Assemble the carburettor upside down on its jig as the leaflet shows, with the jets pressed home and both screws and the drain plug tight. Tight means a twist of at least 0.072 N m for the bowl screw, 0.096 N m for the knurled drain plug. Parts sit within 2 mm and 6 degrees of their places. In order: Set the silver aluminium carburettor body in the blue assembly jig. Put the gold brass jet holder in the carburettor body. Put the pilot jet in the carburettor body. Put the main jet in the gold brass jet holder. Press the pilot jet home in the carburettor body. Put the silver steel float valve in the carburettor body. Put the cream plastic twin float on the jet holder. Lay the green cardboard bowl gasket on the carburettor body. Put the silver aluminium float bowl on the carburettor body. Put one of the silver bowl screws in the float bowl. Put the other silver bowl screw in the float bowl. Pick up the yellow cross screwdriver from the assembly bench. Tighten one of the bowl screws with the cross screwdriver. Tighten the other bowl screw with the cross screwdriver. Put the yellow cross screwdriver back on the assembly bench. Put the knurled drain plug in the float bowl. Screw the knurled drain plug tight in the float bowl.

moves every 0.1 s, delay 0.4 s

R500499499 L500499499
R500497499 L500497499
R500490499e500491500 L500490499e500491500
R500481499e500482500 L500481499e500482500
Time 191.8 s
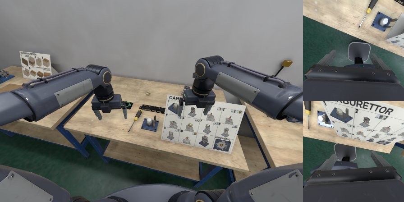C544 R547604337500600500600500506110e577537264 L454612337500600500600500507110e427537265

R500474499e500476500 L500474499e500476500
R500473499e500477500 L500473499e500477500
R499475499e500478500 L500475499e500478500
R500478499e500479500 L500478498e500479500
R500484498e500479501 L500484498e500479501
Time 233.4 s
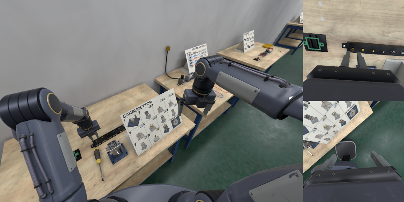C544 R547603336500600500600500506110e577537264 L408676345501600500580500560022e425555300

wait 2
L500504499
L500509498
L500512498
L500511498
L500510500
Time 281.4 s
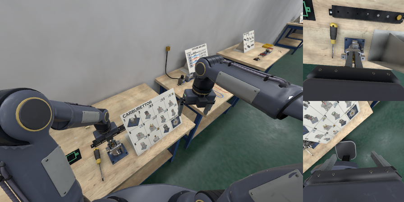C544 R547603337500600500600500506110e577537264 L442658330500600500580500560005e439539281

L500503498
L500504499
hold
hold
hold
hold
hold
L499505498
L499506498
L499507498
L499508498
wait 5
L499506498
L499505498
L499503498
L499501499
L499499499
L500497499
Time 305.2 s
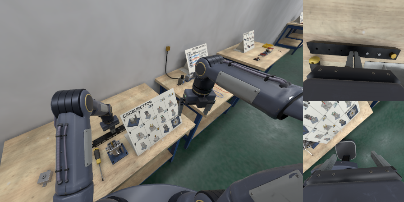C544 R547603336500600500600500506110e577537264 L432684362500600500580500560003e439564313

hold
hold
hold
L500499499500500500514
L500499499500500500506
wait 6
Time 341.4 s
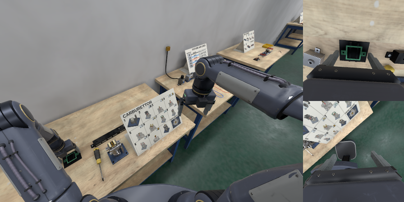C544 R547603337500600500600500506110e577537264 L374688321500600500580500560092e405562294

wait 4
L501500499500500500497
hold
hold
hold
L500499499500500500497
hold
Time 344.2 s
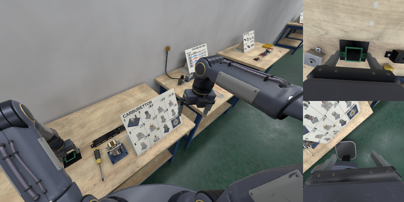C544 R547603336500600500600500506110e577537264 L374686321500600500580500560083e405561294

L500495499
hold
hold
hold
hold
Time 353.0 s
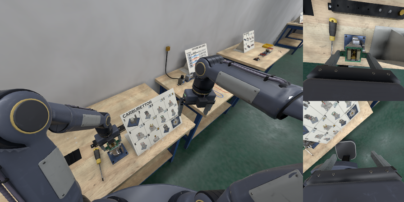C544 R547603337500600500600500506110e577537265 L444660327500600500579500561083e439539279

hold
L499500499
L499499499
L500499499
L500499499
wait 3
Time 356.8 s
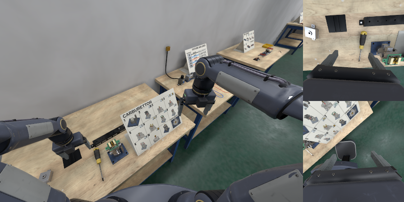C544 R547603337500600500600500506110e577537265 L403654312501600500588499547096e423537262

L451509481500506500500
L452509482500505501500
L451509482500505501500
L453510482500505501500
L460519485500505500500
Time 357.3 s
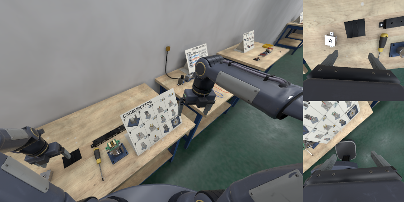C544 R547603337500600500600500506110e577537265 L378658303501600500592499538096e417541266

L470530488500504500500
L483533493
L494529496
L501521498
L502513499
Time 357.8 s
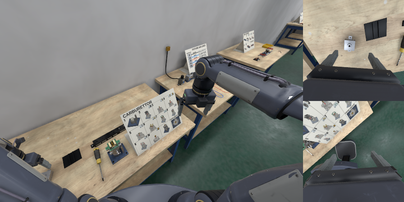C544 R547603337500600500600500506110e577537265 L355666295501600500595499530096e405549273

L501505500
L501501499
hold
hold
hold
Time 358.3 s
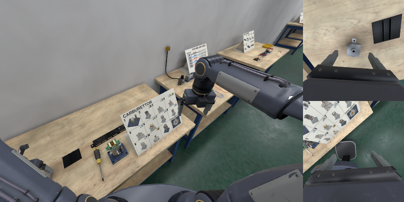C544 R547603337500600500600500506110e577537265 L352678293501600500596499529096e398557278

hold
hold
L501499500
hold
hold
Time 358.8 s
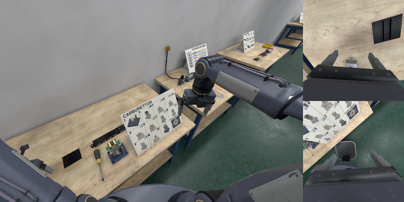C544 R547603337500600500600500506110e577537265 L352678293501600500596500529096e397557278

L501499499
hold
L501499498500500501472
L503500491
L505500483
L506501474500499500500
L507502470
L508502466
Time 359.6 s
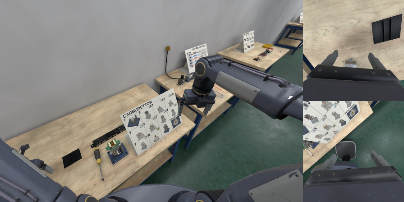C544 R547603337500600500600500506110e577537265 L353678293500600500596500529096e398557278

L509503466
L508509470
L507517476
L504520486500499500500
L502518495
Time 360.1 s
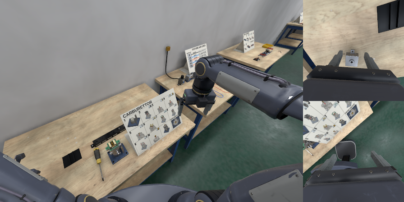C544 R547603337500600500600500506110e577537265 L355679281500600500595500530068e397555272

L501513499
L501508499
L500503499
hold
hold
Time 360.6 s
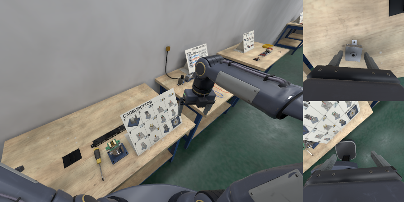C544 R547603337500600500600500506110e577537265 L358687271500600500595500531068e392558269

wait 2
L501499499500500500460
L501499499500500500460
L501500499501500500460
hold
L501499499500500500460
L501499499500500500460
L501499499500500500490
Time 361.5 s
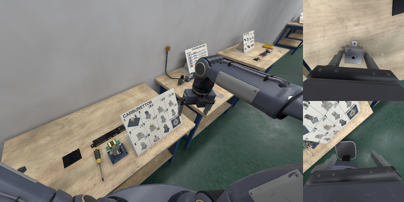C544 R547603337500600500600500506110e577537265 L358689271500600500595500531068e391560270

L500499499500500500490
L500499499500500500490
hold
hold
hold
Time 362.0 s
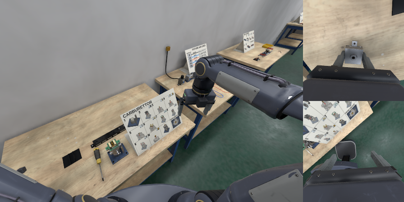C544 R547603337500600500600500506110e577537265 L358690271500600500595500531050e390560269

hold
L501487500e509492502
L503474501500501500500
L510461506500503500500
L519457510500506500500
L530462516500511500500
L538470521500515500500
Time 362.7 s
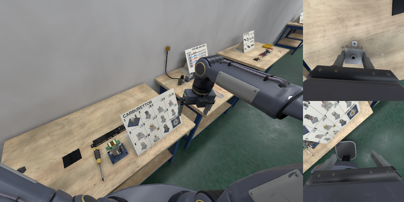C544 R547603337500600500600500506110e578537265 L358688271500600500595500531050e392559270

L541476523500517500500
L542477525500518500500
L542477525500518499500
L543477525500518499500
L542477525500517500500
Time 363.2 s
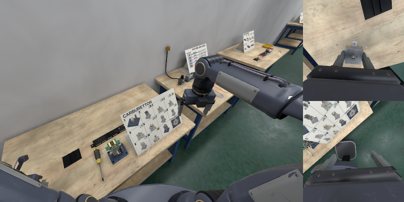C544 R547603337500600500600500506110e577537265 L369670278500600500599500517050e408545264

L542478524500517500500
L543477525500518499500
L543477525500518499500
L543478526500518499500
L543480526500518500500
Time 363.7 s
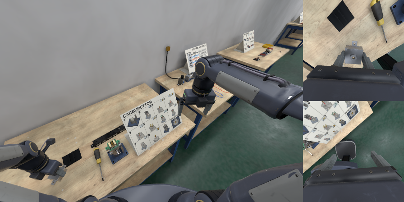C544 R547603337500600500600500506110e577537265 L390658292500600500599500485050e418538252

L544483527500518500500
L545487528500518499500
L544493529501517499500
L545497530501518499500
L545499530500518500500
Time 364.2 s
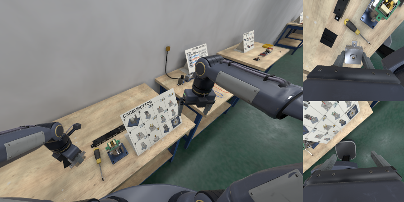C544 R547603337500600500600500506110e577537265 L412647305500600500589500455050e420537247

L543500527500517500500
L533506521500512499500
L519513512501507499500
L508514506
L503511501
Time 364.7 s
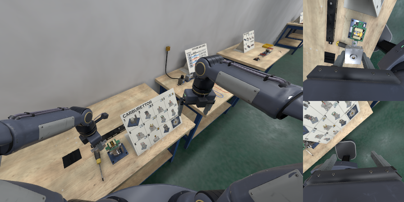C544 R547603337500600500600500506110e577537265 L435644320500600500570500429050e422537260

hold
hold
L499499499
hold
hold
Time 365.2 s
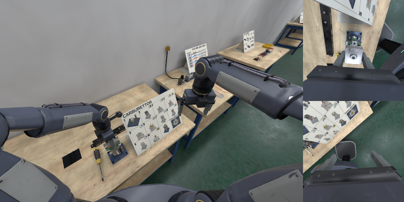C544 R547603337500600500600500506110e577537264 L445649327500600500561500421050e425539271

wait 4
L499500499
hold
hold
hold
L500502499
L500506499
L500508499
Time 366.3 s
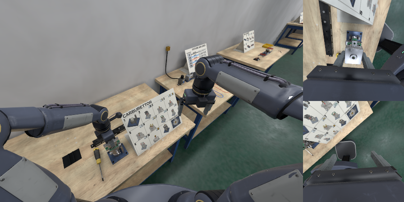C544 R547603337500600500600500506110e577537264 L444650327500600500561500421050e425539271

L500508498
L500508498
L500507498
L501505499
hold
hold
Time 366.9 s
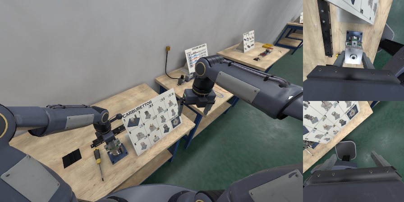C544 R547603337500600500600500506110e577537264 L444653327500600500561500421050e426540274

hold
hold
hold
hold
L500500499
L500502498
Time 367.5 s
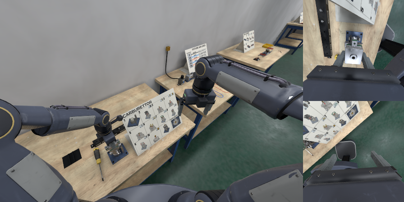C544 R547603337500600500600500506110e577537264 L444655327500600500561500421050e426540276

L500503498
L500503499
L500504499
L500505499
hold
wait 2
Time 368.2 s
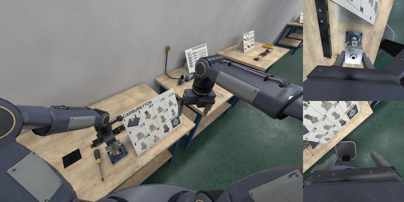C544 R547603337500600500600500506110e577537265 L445656327501600500561500421050e426540276

hold
hold
hold
hold
L500501499
L500500499
hold
hold
L500500499500500500514
L500500499500500500510
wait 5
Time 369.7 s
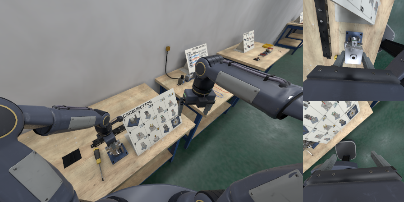C544 R547603337500600500600500506110e577537265 L445657327500600500561500421050e426540277

hold
L499488499
L498478501
L490475511
L481480523
L473492533
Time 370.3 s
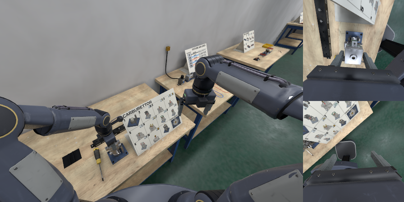C544 R547603337500600500600500506110e577537264 L445657327500600500561500421060e426541277

L470503536500501500500
L471515536
L475524533
L481533529
L485537526
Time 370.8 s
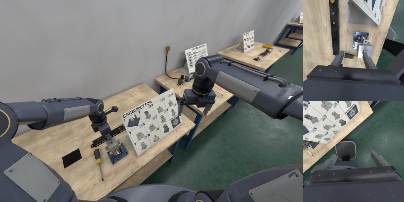C544 R547603337500600500600500506110e577537265 L436648337500600500561500421060e424540275

L489533520
L492526515
L495516510
L497509506
L499504503
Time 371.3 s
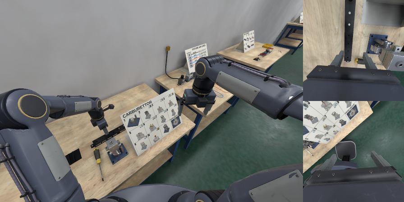C544 R547603336500600500600500506110e577537264 L425663353501600500560499420060e422551293

hold
hold
hold
L506502504500500500461
L513506509
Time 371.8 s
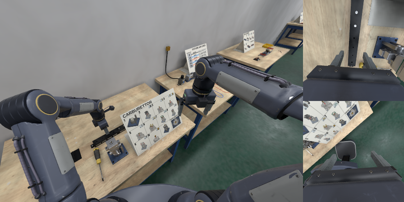C544 R547603336500600500600500506110e577537264 L423670357500600500560500420060e421557300

L521510514
L525512517
L527514519
L525514518e519515520
L520513514
L513512509
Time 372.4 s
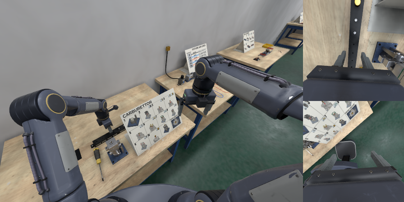C544 R547603336500600500600500506110e577537264 L429673362500600500560500420040e423559304

L506510504
L502508501
hold
hold
hold
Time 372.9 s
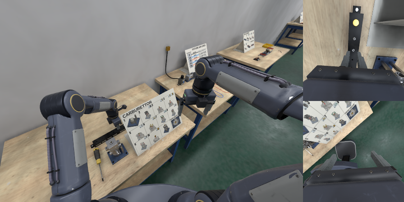C544 R547603336500600500600500506110e577537264 L439680369500600500560500420021e431566313

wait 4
L500504499
L500508499
L499510499
L499509500
hold
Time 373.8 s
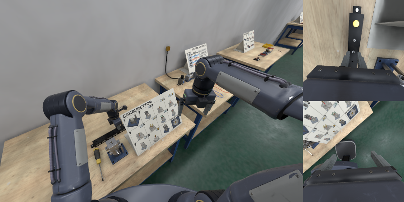C544 R547603336500600500600500506110e577537264 L439682370500600500560500420021e431568314

L500502499
hold
hold
hold
L500500499500500500478
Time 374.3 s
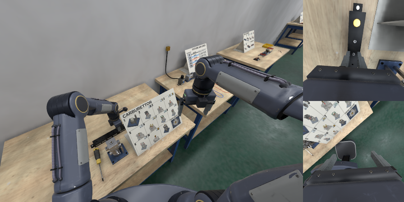C544 R547603336500600500600500506110e577537264 L439686370500600500560500420021e431570316

hold
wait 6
L500497499
L500494499
L500491499
L500491499
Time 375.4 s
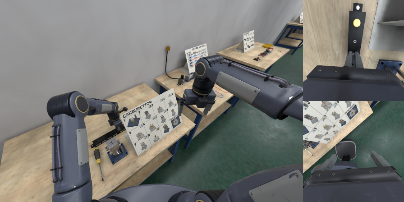C544 R547603336500600500600500506110e577537264 L439686370500600500560500420008e431570316

L500491500
L500491500
L500494499
hold
hold
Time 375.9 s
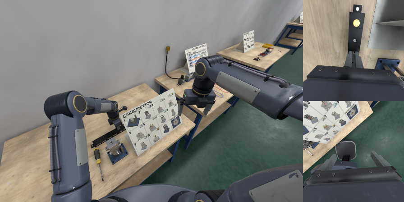C544 R547603336500600500600500506110e577537264 L439683370500600500560500420008e431569315

hold
L496490496
L490481491
L477477483
L467479474
L464476469
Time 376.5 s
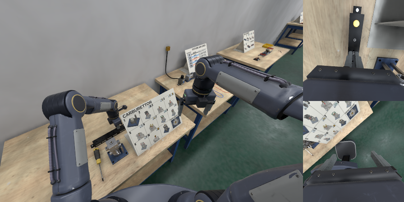C544 R547603336500600500600500506110e577537264 L439681370500600500560500420008e431567314

L468473466
L482468466
L496463465
L503459464
L506460464
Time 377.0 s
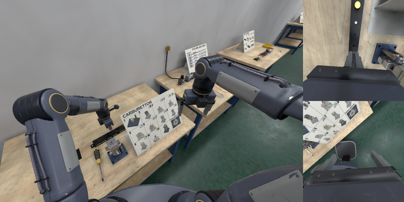C544 R547603336500600500600500506110e577537264 L427671360500600501560500420008e424558303

L511467462
L518475459
L525486457
L528496459
L523507469
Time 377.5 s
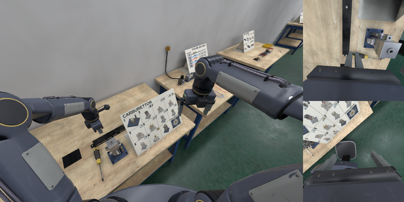C544 R547603336500600500600500506110e577537264 L424652343500600501560501420008e421544281

L516513479
L508514490
L503511496
L500506499
hold
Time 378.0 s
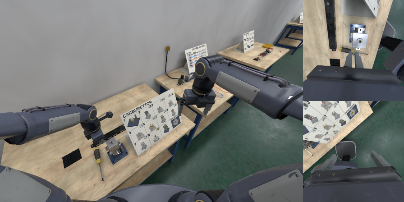C544 R547603337500600500600500506110e577537265 L435647324500600501560500420008e422538264

hold
hold
hold
hold
hold
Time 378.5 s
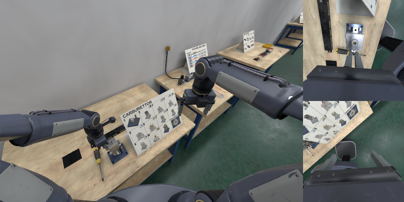C544 R547603337500600500600500506110e577537265 L437652321500600500560500420008e422538266

L500503499
L500506499
L500508498
L500508498
hold
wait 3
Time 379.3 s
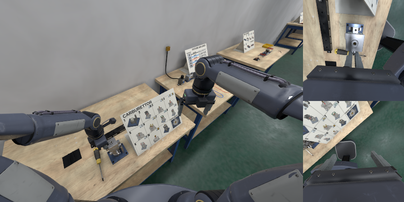C544 R547603337500600500600500506110e577537264 L437654321500600500560500420008e423539268

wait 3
L500501500
L500502500
L500503499
L500503499
L500503499
L500503499
L500503499
